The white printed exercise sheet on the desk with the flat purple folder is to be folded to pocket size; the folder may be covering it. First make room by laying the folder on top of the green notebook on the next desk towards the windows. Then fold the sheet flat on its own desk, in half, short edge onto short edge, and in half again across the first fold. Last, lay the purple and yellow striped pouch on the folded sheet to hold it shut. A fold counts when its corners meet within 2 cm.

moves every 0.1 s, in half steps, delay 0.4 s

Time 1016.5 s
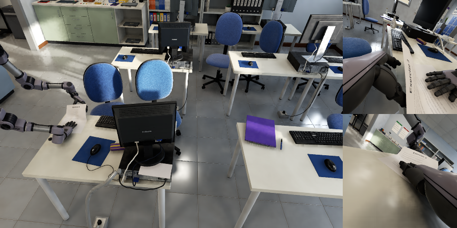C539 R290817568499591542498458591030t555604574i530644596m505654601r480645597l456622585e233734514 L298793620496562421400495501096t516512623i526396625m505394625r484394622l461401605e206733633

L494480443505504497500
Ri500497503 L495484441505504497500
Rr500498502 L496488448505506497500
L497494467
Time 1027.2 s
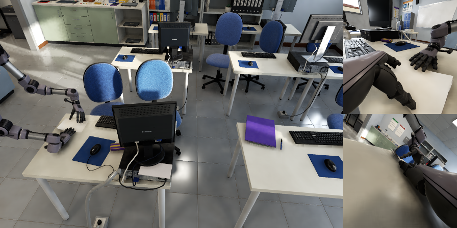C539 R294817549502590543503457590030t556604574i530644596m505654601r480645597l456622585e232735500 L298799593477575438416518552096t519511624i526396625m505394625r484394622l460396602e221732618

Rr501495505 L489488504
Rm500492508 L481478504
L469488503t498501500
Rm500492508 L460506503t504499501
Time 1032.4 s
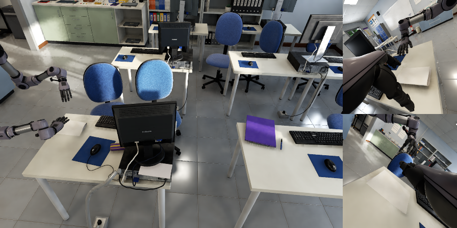C539 R295776540500592539498461592030t555604574i530643597m505654602r480645597l456622585e220737490 L280755612504596471456528585096t515512623i526396625m505394625r484394622l460398603e193734637

hold
hold
hold
R500500500 B501499502
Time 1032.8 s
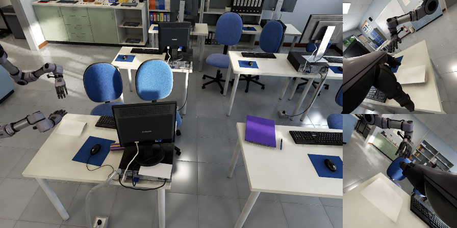C539 R296762540498592538495462592030t555604574i530643597m505654602r480645597l456622585e223737489 L275750616510597476465526590096t515512623i526396625m505394625r484394622l460398603e187730645

B502495508
B503488517
B504481526
B506475536
B508470544
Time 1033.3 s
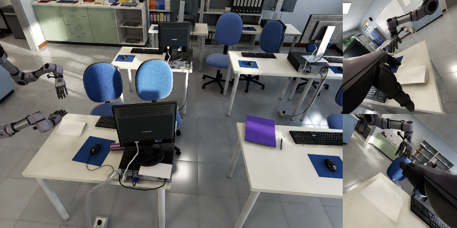C539 R297763540498592538495462592030t555604574i530643597m505654602r480645597l456622585e223737489 L275750615510596476465526590096t515512623i526396625m505394625r484394622l460398603e187730644

B510465552
B511460558
B513456565
B514452571
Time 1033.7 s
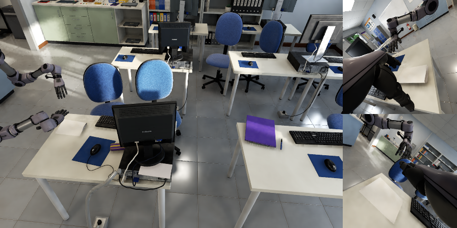C539 R300763541495592538488462592030t555604574i530643597m505654602r480645597l456622585e231737485 L273750615511596476458526587096t515512623i526396625m505394625r484394622l460398603e184730637

B515449575
B516447578
B517445581
B517444583
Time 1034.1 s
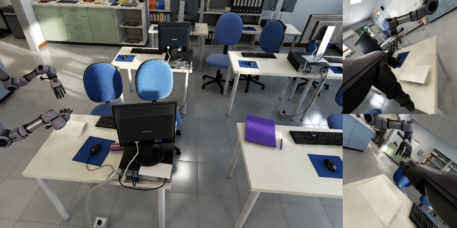C539 R307763544489592537475462589030t555604574i530643597m505654602r480645597l456622585e250737478 L270750613515596478446526580096t515512623i526396625m505394625r484394622l460398603e177730620

B517444583
B517445582
B517445581
B516448577
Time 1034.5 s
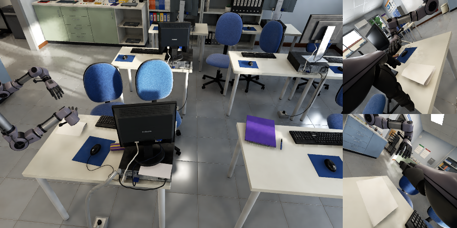C539 R318763552480592533453462580030t555604574i530643597m505654602r480645597l456622585e277737473 L265750609520596483428526564096t515512623i526396625m505394625r484394622l460398603e173730595

B515451572
B513454567
B512458562
B511462557
